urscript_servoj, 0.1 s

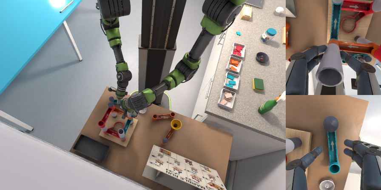R joints -20 -45 108 -39 -38 -135, 179 -257 880, -7 -20 -98, -100 8 6, 49, tips 0 -34 145, 12 33 147, -12 32 146. L joints -49 7 92 33 -81 118, 338 -162 1010, 2 3 -100, -36 -93 -4, 27, tips 0 21 145, 12 -22 146, -12 -23 146. Torso joints 843. Base. Camera 736 -95 2065, -45 1 -89, -3 100 3
servoj([-0.3405, -0.7870, 1.8798, -0.6832, -0.6619, -2.3489]) # right
rq_move(156) # right
set_thumb([0.000, -0.034, 0.145]) # right
set_index([0.012, 0.033, 0.147]) # right
set_middle([-0.012, 0.032, 0.146]) # right
servoj([-0.8588, 0.1213, 1.6135, 0.5779, -1.4079, 2.0599]) # left
rq_move(201) # left
set_thumb([0.000, 0.021, 0.145]) # left
set_index([0.012, -0.022, 0.146]) # left
set_middle([-0.012, -0.023, 0.146]) # left
set_torso([0.843])
set_base([0.000, 0.000, 0.0000])

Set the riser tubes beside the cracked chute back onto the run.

servoj([-0.3248, -0.7583, 1.8086, -0.7250, -0.6192, -2.3014]) # right
set_thumb([0.000, -0.033, 0.145]) # right
servoj([-0.8587, 0.1210, 1.6129, 0.5784, -1.4070, 2.0591]) # left
rq_move(231) # left
set_thumb([0.000, 0.006, 0.139]) # left
set_index([0.012, -0.009, 0.141]) # left
set_middle([-0.012, -0.010, 0.142]) # left
